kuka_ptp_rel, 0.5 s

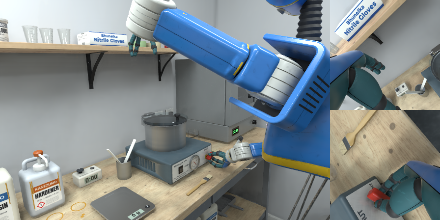R joints -9 30 -41 117 -37 -69 -129, 464 -227 59, 99 -11 -1, -4 -33 -94, 10, tips 14 34 123, 21 58 126, 2 61 125. L joints 112 57 -68 86 87 -91 54, 605 95 598, 0 0 -100, -100 0 0, 96, tips 15 12 123, 21 -106 124, 4 -106 125. Torso joints 796. Base. Camera -25 757 549, 61 -76 -21, -78 -62 -4

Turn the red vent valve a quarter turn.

R: PTP_REL {A1 -2.43, A2 2.29, A3 3.51, A4 2.74, A5 7.96, A6 8.67, A7 6.52}
R: GRIP(0.0)
R: SET_thumb({thumb_x -0.9, thumb_y -0.1, thumb_z -0.1})
R: SET_middle({middle_x 0.4, middle_y 0.9, middle_z 0.5})
L: PTP_REL {A1 -0.03, A2 0.17, A3 0.04, A4 0.18, A5 0.04, A6 0.00, A7 0.03}
